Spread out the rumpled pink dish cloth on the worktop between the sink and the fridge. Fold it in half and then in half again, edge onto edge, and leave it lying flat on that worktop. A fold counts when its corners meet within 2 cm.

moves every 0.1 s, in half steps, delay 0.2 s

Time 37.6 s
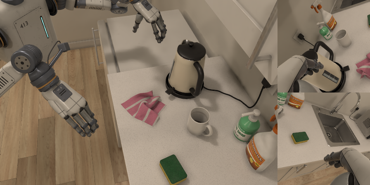C550 R455648355500600500586500449096t515488623i521606624m504606625r487607622l472604602e379637352 L507648456499600500414499551096t515512623i521394624m504394625r487393622l472396602e474648514

hold
Lm500502500
Li498500500m500519499r500511501l500502501
Li496500500m500544485r500542494l502524507
Li495500500m502556462r502564467l506554496
Lm502543456r503553448l507562468
Li498500500m502519468r502525453l504539454
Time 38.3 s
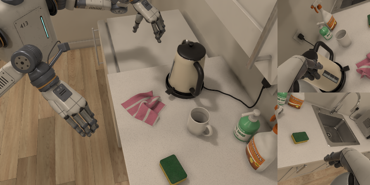C550 R455648355500600500586500449096t515488623i521606624m504606625r487607622l472604602e379637352 L507648456499600500414499551081t515512623i518394624m504437611r488435615l474421609e474648514

Ll502513462
Lm500501494l500499484
Lm500500495r500499497l501500495
Rm500498500 Lr500500498
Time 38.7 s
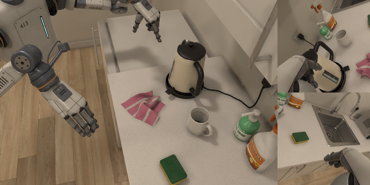C550 R455648355500600500586500449096t515488623i521606624m504606625r487607622l472604602e379637352 L507648456499600500414499551072t515512623i516395624m506456578r490460568l478461562e474648514

Ri498500500m500481499r500489501l500498501 Ll501500498
Ri496500500m500456485r500458494l502476507
Ri495500500m502444462r502436467l506446496 Ll500500499
Rm502457456r503448447l507438468
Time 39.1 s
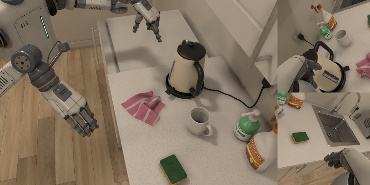C550 R455648355500600500586500449092t515488623i519606624m504585623r487592623l472599605e379637352 L507648456499600500414499551072t515512623i516395624m506456574r490460566l479461560e474648514

Ri498500500m502481468r502476454l504461454
Rm501495486r501496475l502487462
Rm500499494r500500493l500501484
Rt500501500i499499500m500500495r500500497l501500495 Lt500499500i500501500
